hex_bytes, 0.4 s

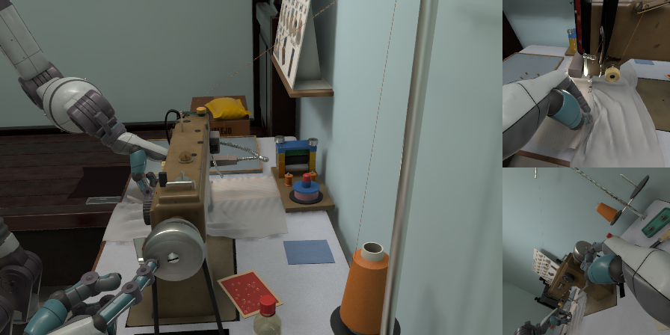R -221 403 525, 1 -7 100, 100 -1 -1, 0, tips 44 96 117, 43 140 148, 7 50 81. L -232 527 1000, 17 87 -47, -88 -8 -47, 0, tips 22 -46 153, 25 -66 153, 9 -54 91. Base. Camera 547, -1 41 91, 100 2 0

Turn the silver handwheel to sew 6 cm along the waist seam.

807B0A813800800800FED8008008008177D87FF8008008008147F4801800800800FFF8008008008008008008008008007F97FC7F8
